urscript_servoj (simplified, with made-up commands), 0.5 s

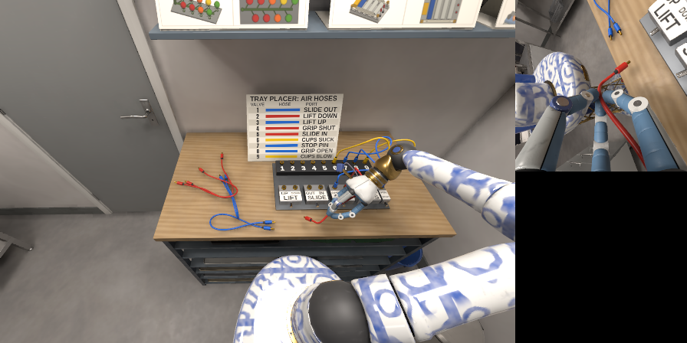R joints 86 61 74 109 -20 82 66, 341 -88 147, -32 65 -69, 30 -62 -73, 5, tips 0 -12 148, 8 6 147, -8 4 147. Torso joints 595. Base. Head 0 50. Camera 17 151 735, 64 0 -77, 0 -100 0
servoj([1.4969, 1.0647, 1.2982, 1.9074, -0.3466, 1.4382, 1.1566])
rq_move(247)
set_thumb([0.000, -0.012, 0.148])
set_index([0.008, 0.006, 0.147])
set_middle([-0.008, 0.004, 0.147])
set_torso([0.595])
set_base([0.000, 0.000, 0.0000])
set_head([0.0002, 0.8728])

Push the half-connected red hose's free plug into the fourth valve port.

servoj([1.3888, 1.0549, 1.3563, 2.0563, -0.2445, 1.2608, 1.2956])
rq_move(252)
set_thumb([0.000, -0.010, 0.147])
set_index([0.007, 0.004, 0.146])
set_middle([-0.007, 0.004, 0.147])
